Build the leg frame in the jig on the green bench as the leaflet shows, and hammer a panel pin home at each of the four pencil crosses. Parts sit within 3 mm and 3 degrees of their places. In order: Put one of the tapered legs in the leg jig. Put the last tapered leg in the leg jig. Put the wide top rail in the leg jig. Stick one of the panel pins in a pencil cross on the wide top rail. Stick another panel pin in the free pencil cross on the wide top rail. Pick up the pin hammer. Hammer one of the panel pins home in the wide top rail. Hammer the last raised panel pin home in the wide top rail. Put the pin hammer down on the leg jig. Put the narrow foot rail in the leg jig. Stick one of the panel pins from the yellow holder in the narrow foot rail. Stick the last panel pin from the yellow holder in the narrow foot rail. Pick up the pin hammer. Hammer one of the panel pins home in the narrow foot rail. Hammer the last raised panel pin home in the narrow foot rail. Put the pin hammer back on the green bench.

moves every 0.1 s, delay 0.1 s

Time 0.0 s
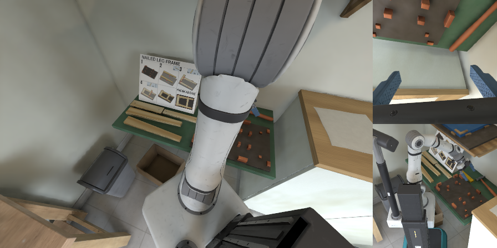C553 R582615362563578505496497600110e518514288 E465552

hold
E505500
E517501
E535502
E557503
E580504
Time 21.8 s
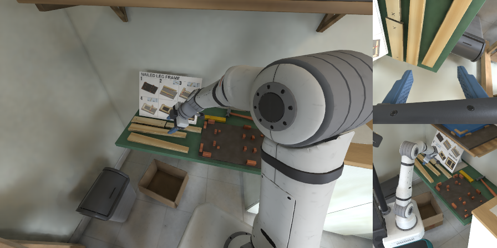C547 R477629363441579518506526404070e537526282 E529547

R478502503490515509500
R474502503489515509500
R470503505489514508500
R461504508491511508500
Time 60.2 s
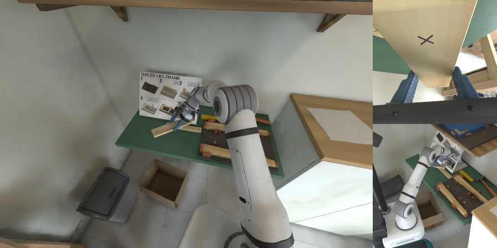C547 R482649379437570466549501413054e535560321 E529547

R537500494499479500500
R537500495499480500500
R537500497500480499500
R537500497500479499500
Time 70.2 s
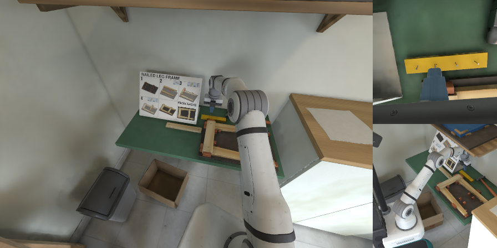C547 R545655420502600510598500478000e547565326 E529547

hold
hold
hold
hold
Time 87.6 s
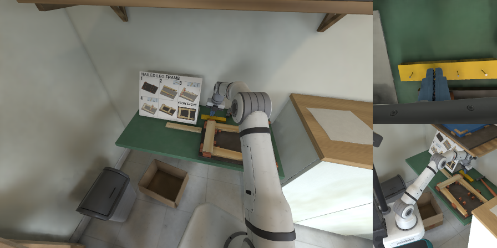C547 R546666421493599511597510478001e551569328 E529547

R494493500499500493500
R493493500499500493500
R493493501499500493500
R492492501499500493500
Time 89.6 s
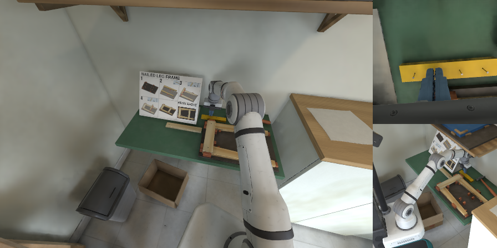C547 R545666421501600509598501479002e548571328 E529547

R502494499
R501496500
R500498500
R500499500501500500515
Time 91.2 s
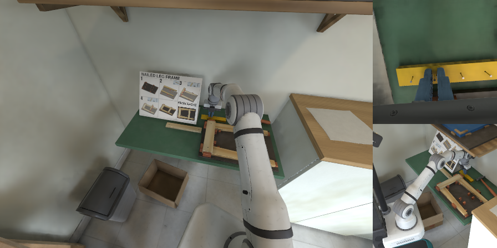C547 R545669422502600509598500479007e548573330 E529547

hold
hold
hold
hold
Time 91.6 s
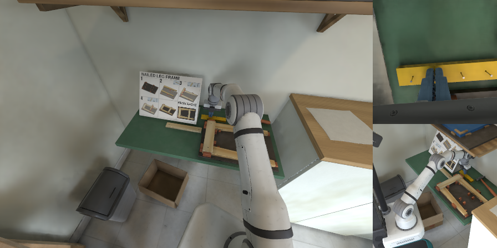C547 R545669421501600509598501479002e548573330 E529547

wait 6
R502499499500500501500
R503499499501500506500
R504499499502500512500
R505499499503500516500
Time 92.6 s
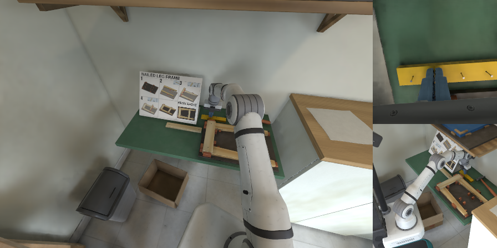C547 R545669421498599510598504479002e549572329 E529547

R505499499504500516500
R505499498504501516500
R505499498503501514500
R505499499502500509500
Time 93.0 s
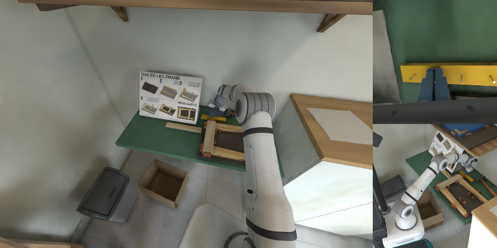C547 R545669421473595516593530479002e557570328 E529547

hold
hold
hold
hold
R505499499500500497500
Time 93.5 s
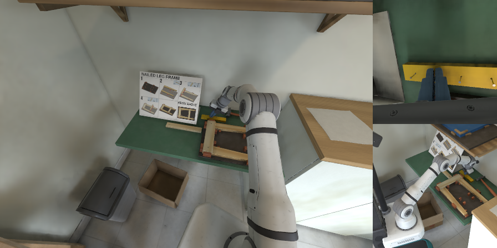C547 R545669421468593517591535479002e559570328 E529547

R506499499499500495500
R506499498498500490500
R506499498497500487500
R505499499497500484500
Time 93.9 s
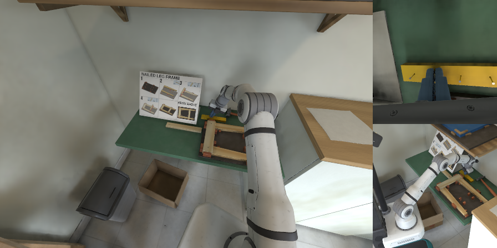C547 R546669421478596515594525479002e556570328 E529547

R505499499496500482500
R505499499496500480500
R505499499496500480500
R505499499497500486500
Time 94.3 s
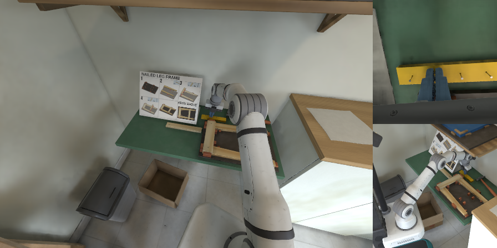C547 R546669421501600510598501478002e549572329 E529547

hold
hold
hold
hold
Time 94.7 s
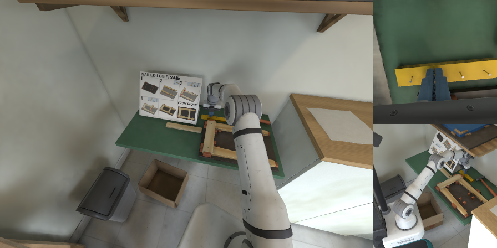C547 R546669421505600509598497478002e547573330 E529547

R508499498499500497500
R510499498499500496500
R512499498
R513499497500500498500
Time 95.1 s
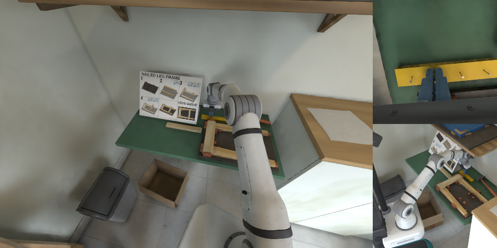C547 R546669421506599508598496478002e547573330 E529547

R514499497501500503500
R515499497502500509500
R515499497502500513500
R515499497502501513500
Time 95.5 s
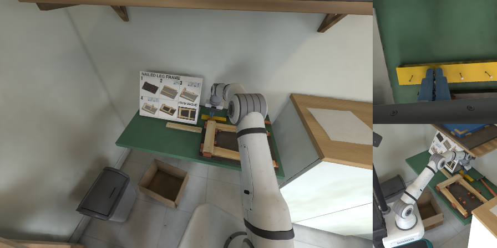C547 R546669421493599511597509479002e550571329 E529547

R515499497503501512500
R514499497503500510500
R514498497502500509500
R514498497502500508500
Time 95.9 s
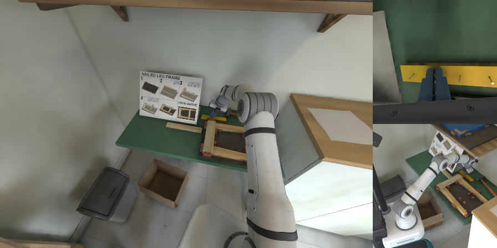C547 R546669421471594516593532480002e558570328 E529547

R514498497501501504500
R514498497500501500500
hold
hold
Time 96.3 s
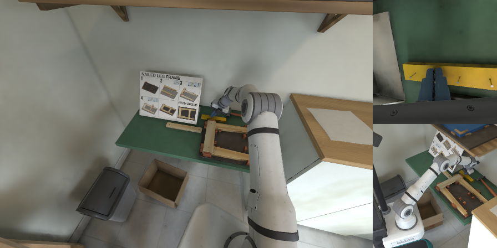C547 R546669421465592517590538480002e560570328 E529547

hold
R511498497500500496500
R509499498499500495500
R506499499498500493500
R504499499498500491500
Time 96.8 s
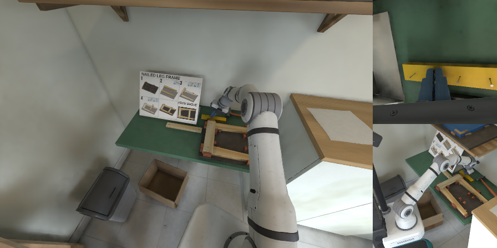C547 R546669421467593517591536479002e559570328 E529547

R503499499498500487500
R503499499497500484500
R503500499496500482500
R503500499496500482500
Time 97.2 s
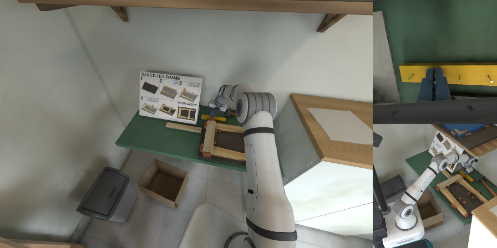C547 R546669421481597514595522479002e555570328 E529547

R503499499496500482500
R504499499496500484500
R504499499497500490500
R505499499499500495500
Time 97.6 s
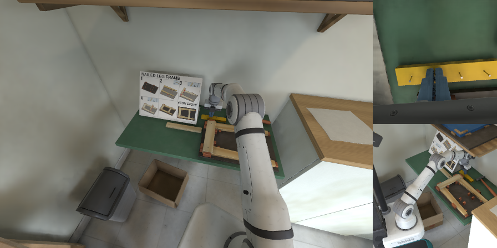C547 R546669421503600509598499478002e548572329 E529547

hold
hold
hold
R508500498499500497500
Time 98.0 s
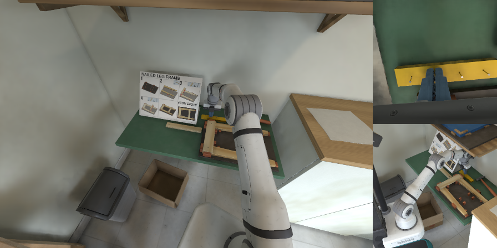C547 R546669421505599509598497478002e547573330 E529547

R511500497499500496500
R513500496
R516500495499500498500
R517500495500500504500
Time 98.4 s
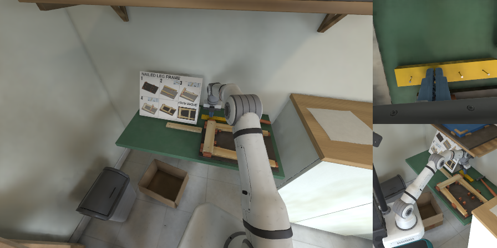C547 R546669421506599509598497478002e548572329 E529547

R517500495501500509500
R517500495502500512500
R517500495502500512500
R517500496502501511500
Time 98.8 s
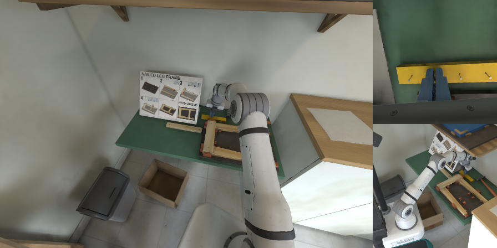C547 R547669421487598513596516479002e555570328 E529547

R517500496501501510500
R517499496501500509500
R517499496501500507500
R516499496501500503500
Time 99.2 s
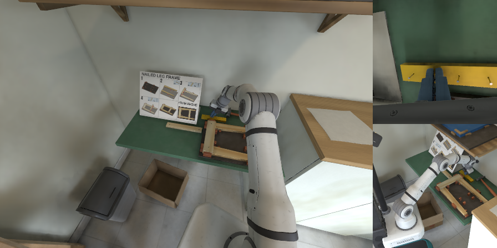C547 R547669421467593517591536480002e560570328 E529547

hold
hold
hold
hold
R513499497499501495500
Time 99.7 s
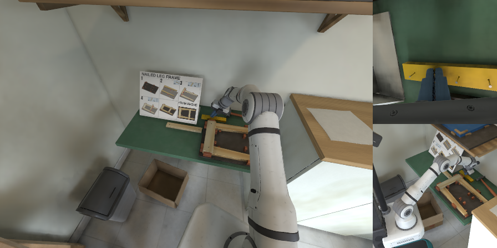C547 R547669421464591518590539481002e561570328 E529547

R510499498498501494500
R507500498498500492500
R504500498498500490500
R503500499497500486500
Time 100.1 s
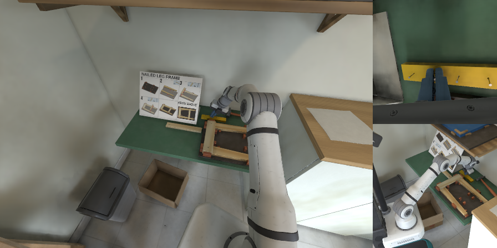C547 R546669421469594517592534480002e559570328 E529547

R503500499495500483500
R503500499495500482500
R503500499496500482500
R504500499496500483500
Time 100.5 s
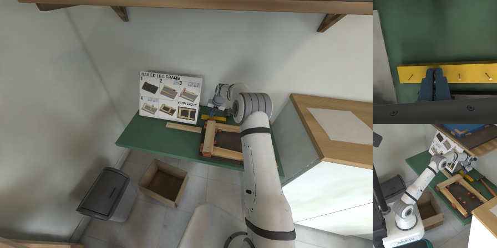C547 R546669421489599512597513478002e553570329 E529547

R504500499497500484500
R504500499498500489500
R505500499
hold
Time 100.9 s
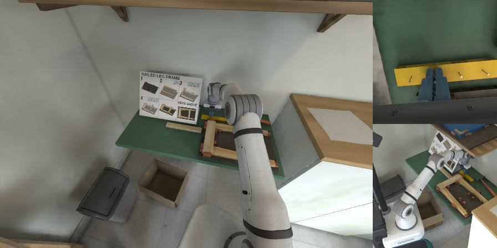C547 R546669421505599509598497478002e548573330 E529547

hold
hold
R508500499499500497500
R510500498499500496500
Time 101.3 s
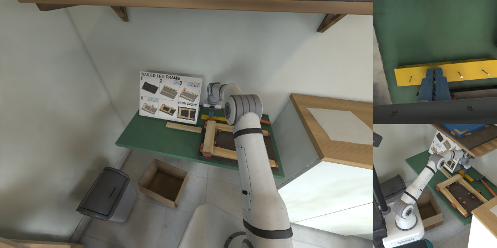C547 R546669421505599508598497478002e547573330 E529547

R513500497
R515500497500500498500
R516500496500500503500
R516500496501500509500
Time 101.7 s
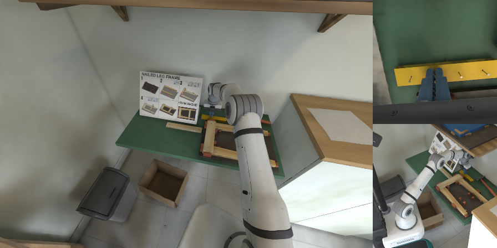C547 R547669421504599509598498479002e548572329 E529547

R516500496502500512500
R516500496503500512500
R516500496502501511500
R515500496502501511500
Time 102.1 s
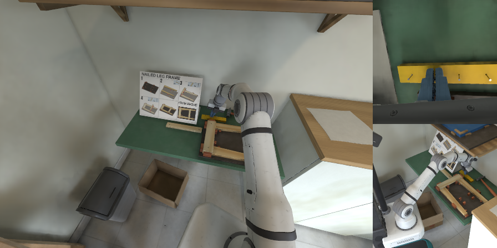C547 R547669421482597514596521479002e555570328 E529547

R515500496501500509500
R515499496501500506500
R515499497500500502500
hold
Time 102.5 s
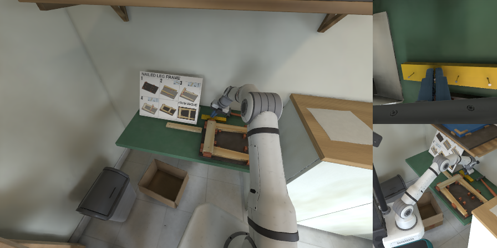C547 R547669421466592518591538480002e560570328 E529547

hold
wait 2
R511499498499500495500
R508499498499500494500
R505499498498500492500
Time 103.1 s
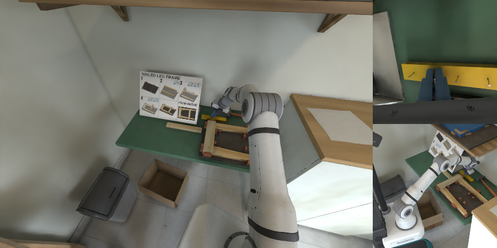C547 R547669421466592518591537480002e560570328 E529547

R503499499497500490500
R502499499497500487500
R502499499497500485500
R503499499496500484500
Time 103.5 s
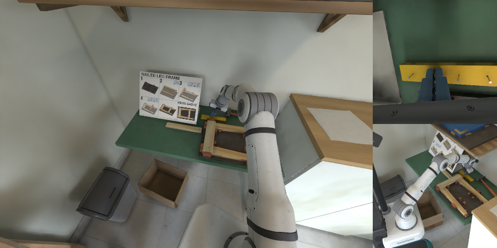C547 R546669421477596515594526479002e556570328 E529547

R503500500496500483500
R504500500496500483500
R504500499497500484500
R505500499498500490500
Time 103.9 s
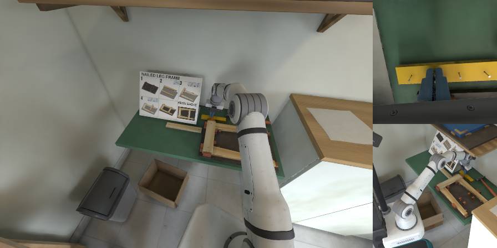C547 R546669421500600509598502478002e548572329 E529547

hold
hold
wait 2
R503500499500500499500
R501500499500500501500
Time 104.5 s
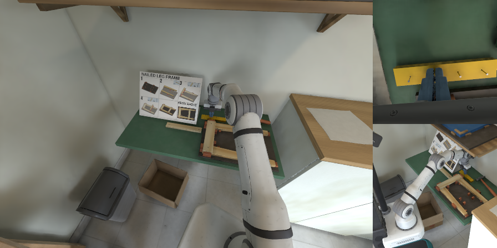C547 R546669421505599509598497478002e547573330 E529547

R500500500500500502500
R500500500500500503500
R500501500
R500502500
